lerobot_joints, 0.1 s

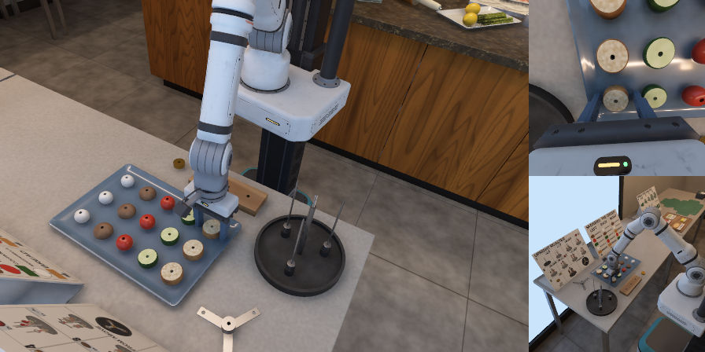R joints -22 44 108 0 28 16, 534 193 20, 0 0 -100, 10 -99 0, 58. Torso joints 522. Base. Camera 931 534 708, -63 -35 -70, -57 82 10
{"j1.pos": -22.1, "j2.pos": 44.1, "j3.pos": 108.2, "j4.pos": 0.4, "j5.pos": 27.6, "j6.pos": 15.8, "grip.pos": 52, "t1.pos": 522.3, "forward.pos": 0.0, "left.pos": 0.0, "turn_left.pos": 0.0}

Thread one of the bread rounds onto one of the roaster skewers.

{"j1.pos": -22.2, "j2.pos": 44.1, "j3.pos": 108.2, "j4.pos": 0.4, "j5.pos": 27.6, "j6.pos": 15.9, "grip.pos": 49, "t1.pos": 522.3, "forward.pos": 0.2, "left.pos": 0.0, "turn_left.pos": 0.0}
